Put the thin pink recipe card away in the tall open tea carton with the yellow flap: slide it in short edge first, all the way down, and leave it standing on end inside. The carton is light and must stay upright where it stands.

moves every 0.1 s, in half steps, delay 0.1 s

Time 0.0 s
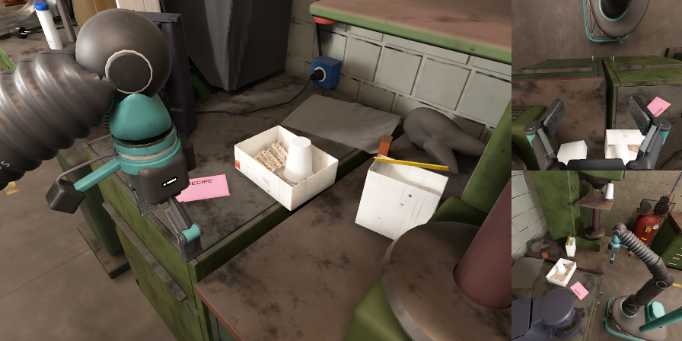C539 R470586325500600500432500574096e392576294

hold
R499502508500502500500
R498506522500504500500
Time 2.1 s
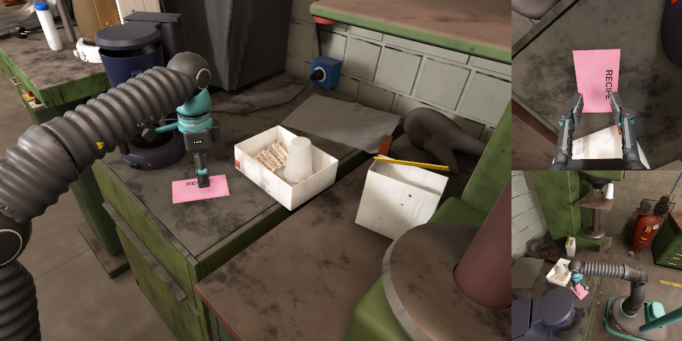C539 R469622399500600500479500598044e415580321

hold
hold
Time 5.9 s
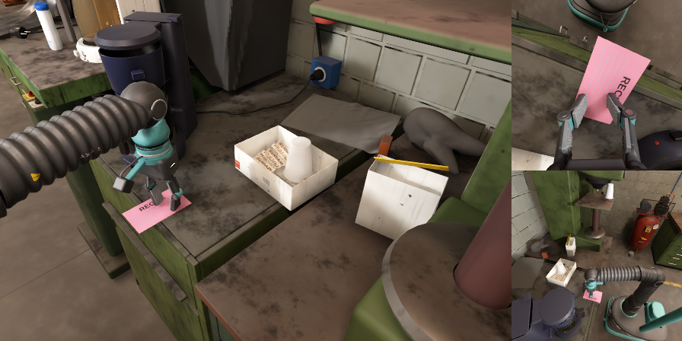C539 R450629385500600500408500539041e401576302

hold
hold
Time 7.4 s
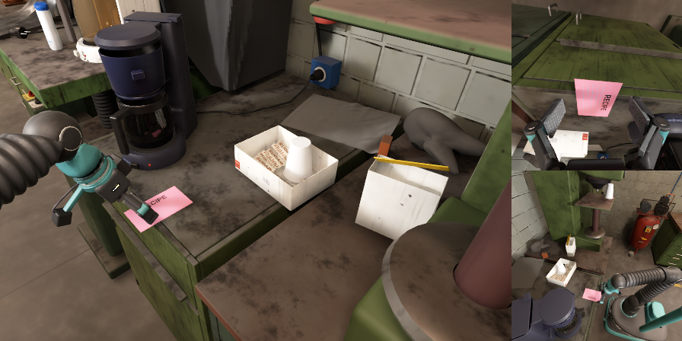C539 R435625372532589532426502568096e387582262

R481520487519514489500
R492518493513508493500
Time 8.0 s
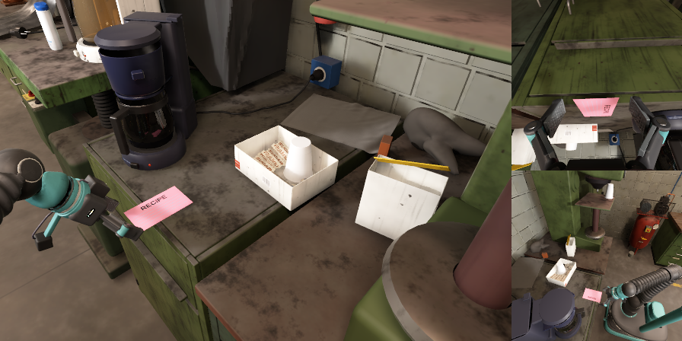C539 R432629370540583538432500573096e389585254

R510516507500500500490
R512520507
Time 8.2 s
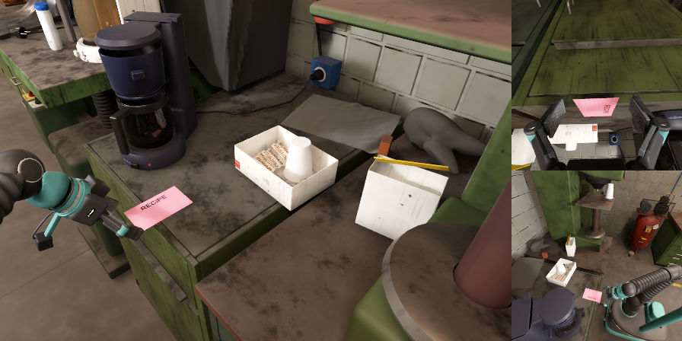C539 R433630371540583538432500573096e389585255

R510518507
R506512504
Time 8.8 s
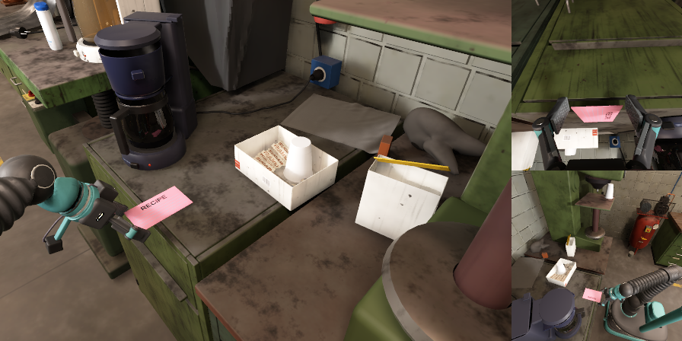C539 R434633372540583538432500573084e388584256

hold
hold
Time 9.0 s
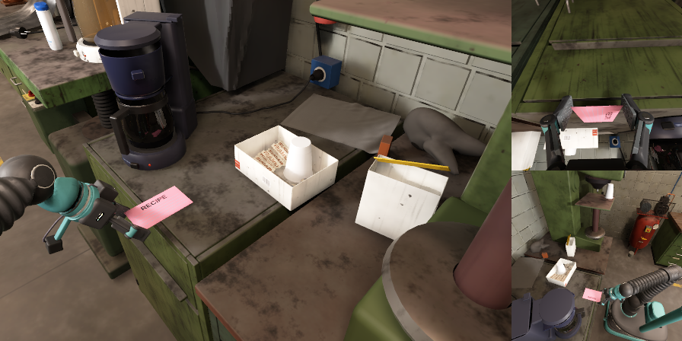C539 R434633372540583538432500573075e388584256

R500498500
R500492500500500500494
R500482500
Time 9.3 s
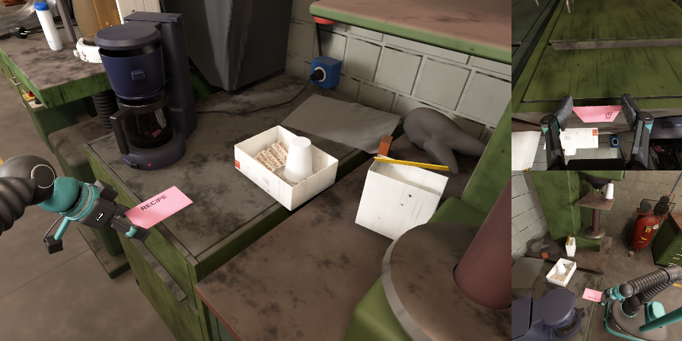C539 R434632372540583538432500573075e388584256

R506468500510506505500
R514456503519510509500
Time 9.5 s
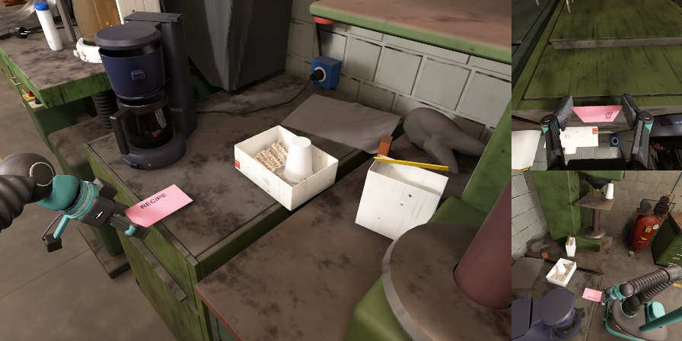C539 R434630372540583538432499573075e387584256

R522448504529514514500
R528446504531516516500
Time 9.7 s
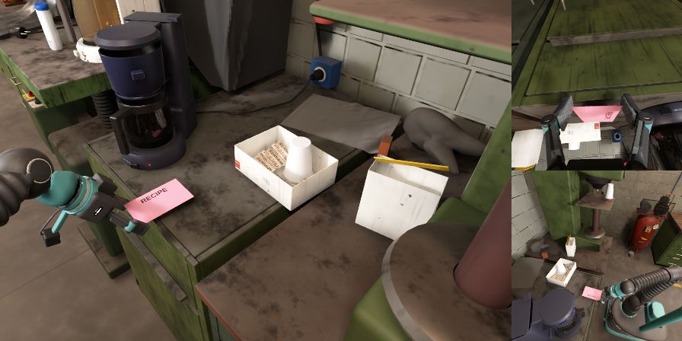C539 R436625372538581544436490576075e384585255

R530446502533516516500
R530450502531514516500
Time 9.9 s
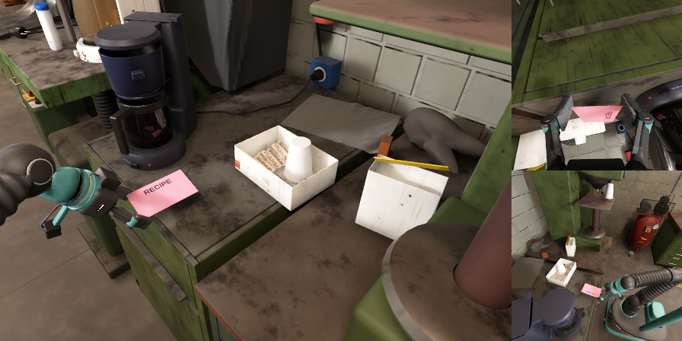C539 R440618373536577552443474578075e379586256

R520466501521508510500
R508488501508504503500
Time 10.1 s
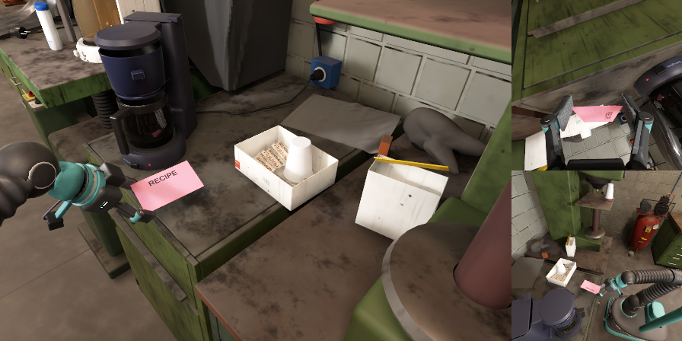C539 R442614373534575557446466577075e375586257

hold
hold
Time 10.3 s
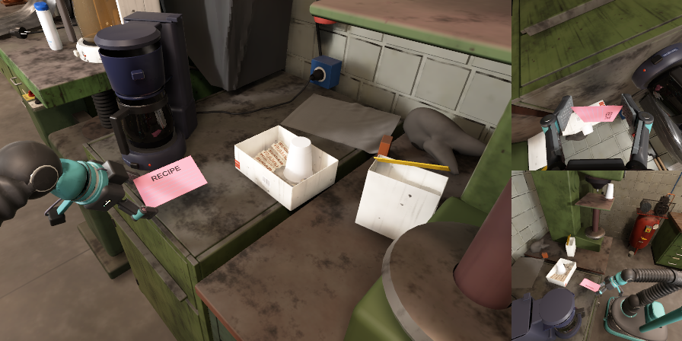C539 R443614373535574558447464577075e375586256

R514480501513506509500
R530460502525510518500
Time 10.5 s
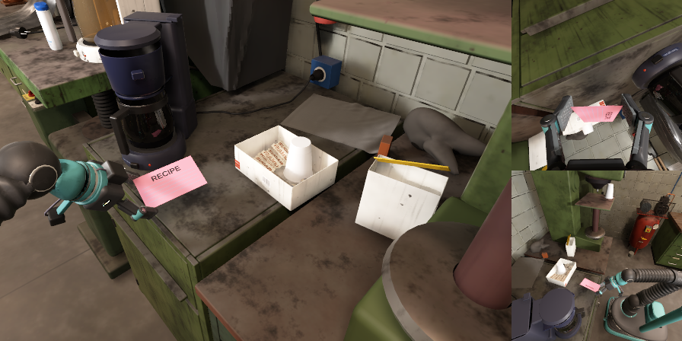C539 R443614373534573558448463577075e374586257

R538448501531512520500
R540450503533514520500
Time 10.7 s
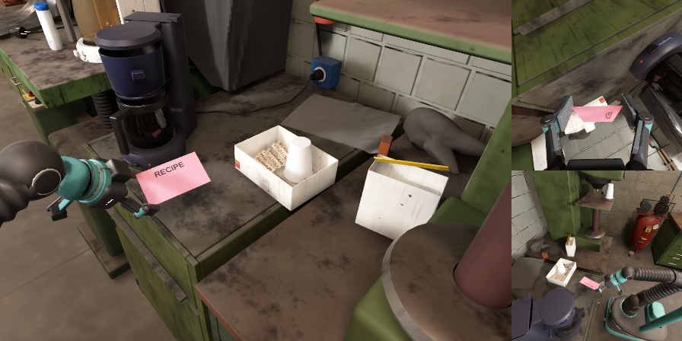C539 R446608373532570565454452575075e369586262

R540450501533514522500
R542452501530512524500
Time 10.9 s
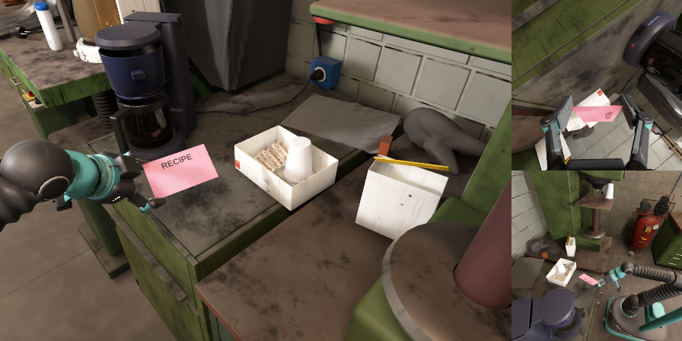C539 R450603373530564571462440570075e366585266

R544452499530512524500
R546452499530512524500
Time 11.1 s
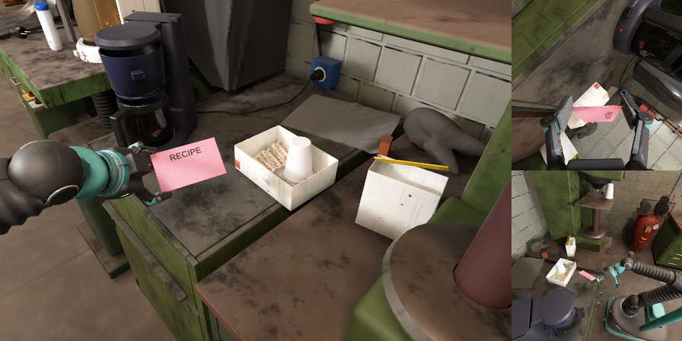C539 R456597373527557578473427563075e365584272

R546452499530512524500
R548456499530510526500
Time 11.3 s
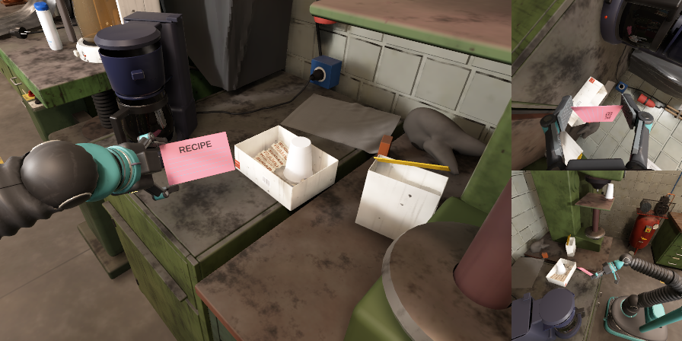C539 R460593373526552581480420557075e365583277

R550456498530510526500
R552458498528510526500
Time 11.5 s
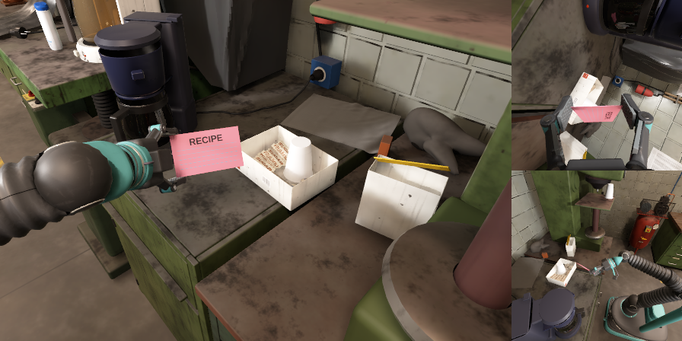C539 R466587373524544587493412547075e367581282

R552458498526510528500
R554460498526510530500
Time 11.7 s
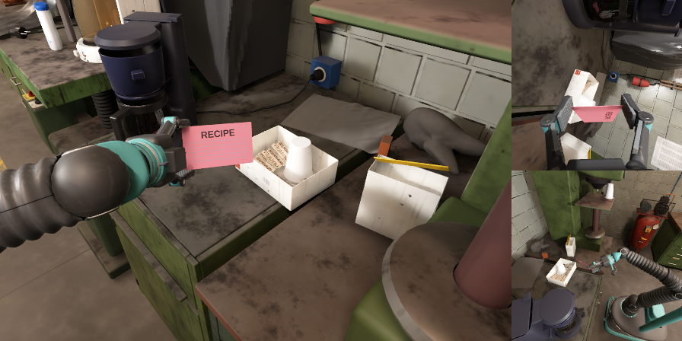C539 R472583373523538590504408538075e371580286

R554460496528510530500
R554460496526510530500
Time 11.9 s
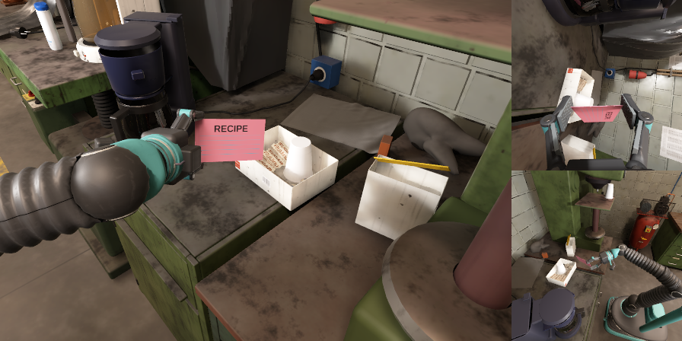C539 R476579372522534592513406531075e375578289

R556462496526512530500
R558464496524512530500
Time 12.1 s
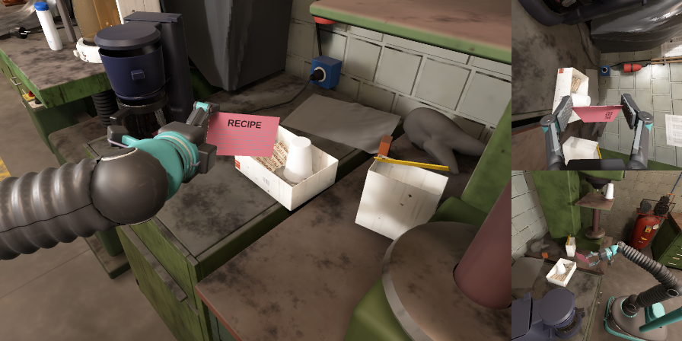C539 R483574372522526594527406520075e379577291

R561464494524510532500
R563464494524510532500
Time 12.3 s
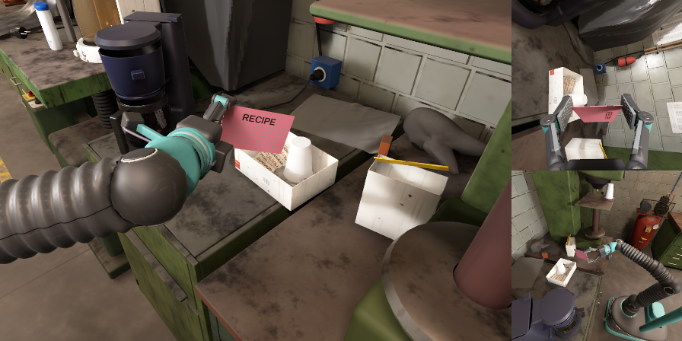C539 R490570371523521595538408511075e384576293

R563468492522512532500
R563470492522512534500
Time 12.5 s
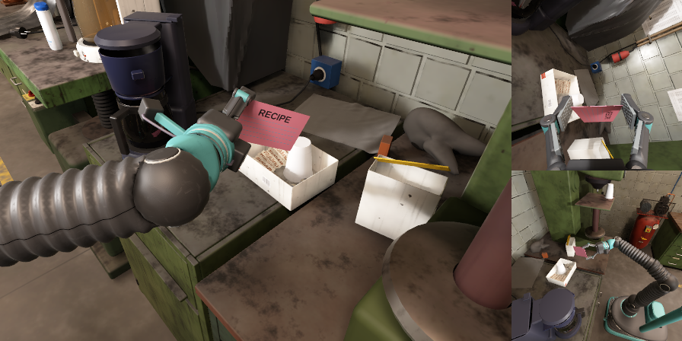C539 R495568371524517596546412504075e389576295

R565470493520512533500
R567472493520512533500
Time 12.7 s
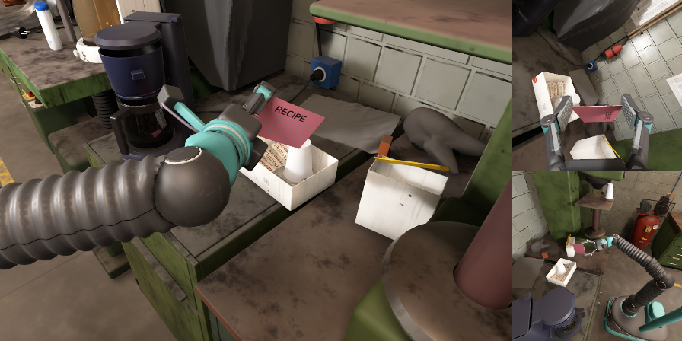C539 R503564370527513595560420494075e395576296

R569474491518514533500
R571476489518514533500
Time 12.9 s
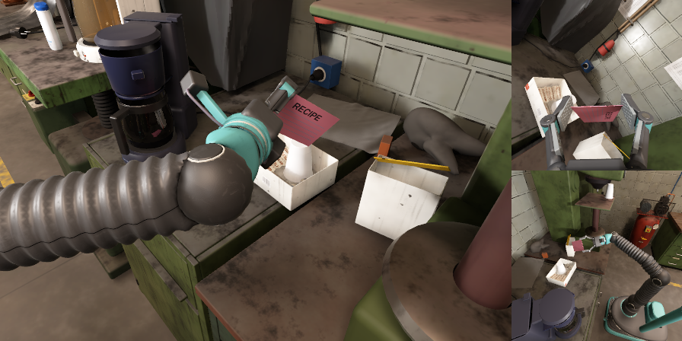C539 R510561369530510595569429486075e400575297

R571478491518514533500
R571480491516516533500
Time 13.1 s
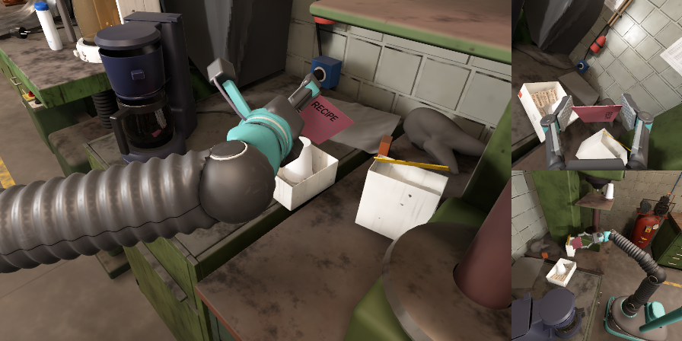C539 R518558368533508594576439479075e406576298

R573484489514518535500
R573486487514518535500
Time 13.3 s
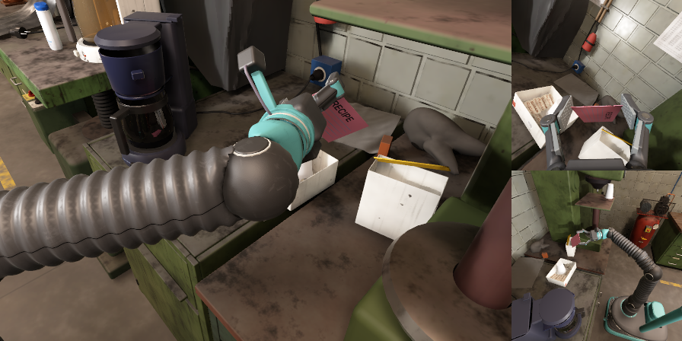C539 R523557367537508593580447473075e411576299

R575490487514518533500
R575492485512518533500
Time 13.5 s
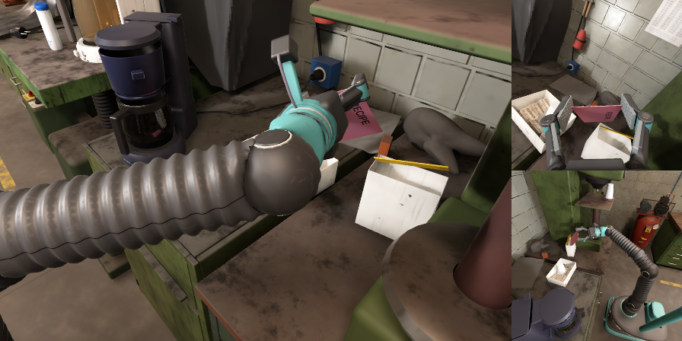C539 R531556365541509591585459466075e417577299

R579494486510520535500
R579498486508522533500
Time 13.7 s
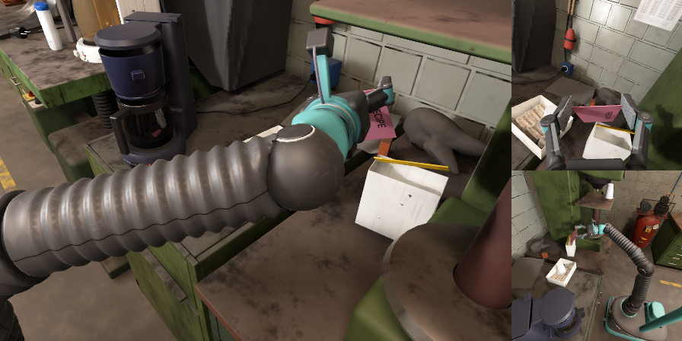C539 R539555364546511588587471459075e423579300

R577502485508522531500
R571504485506520528500
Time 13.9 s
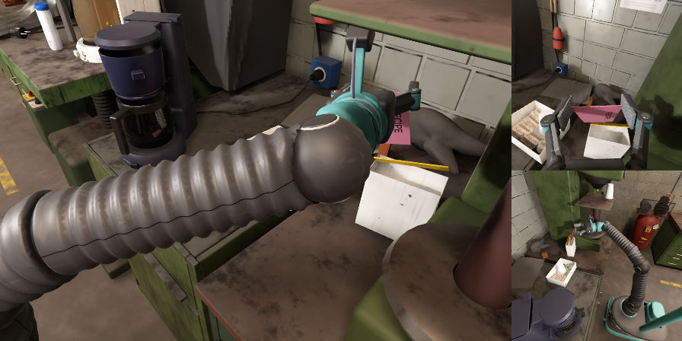C539 R547555362551515585586483452075e430581301

R555506490504516522500
R535504492503512514500
